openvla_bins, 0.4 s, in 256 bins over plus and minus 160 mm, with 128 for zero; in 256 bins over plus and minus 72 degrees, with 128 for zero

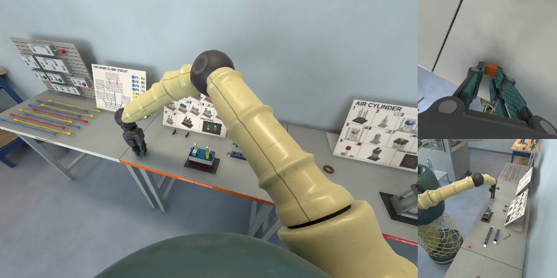R -368 66 884, 0 70 71, 100 1 0, 21. Base. Head -6 45. Camera 705, 0 -70 -71

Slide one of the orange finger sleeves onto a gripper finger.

147 109 105 128 121 121 23 128 128 128 128 128
